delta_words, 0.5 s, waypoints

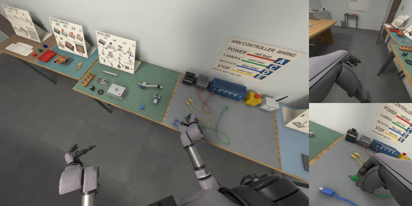R 265 798 233, -12 97 21, 58 -11 81, 2, tips 15 39 123, 21 57 125, 5 55 125, -12 43 56, -28 40 51. L -416 663 22, 11 79 60, 99 -15 2, 96, tips 15 12 123, 26 -105 124, 5 -106 125, -16 -106 122, -40 -102 103. Base. Head -18 65. Camera 1656, 0 91 42, 100 0 0

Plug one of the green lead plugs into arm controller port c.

R left 1 up 4 away 10 tipnear 12 cw 20 tipleft 22 close 2t507539477i498477489m500480489r500499500l500499500 L right 0 tipaway 0t500500500 B500500500 E501500
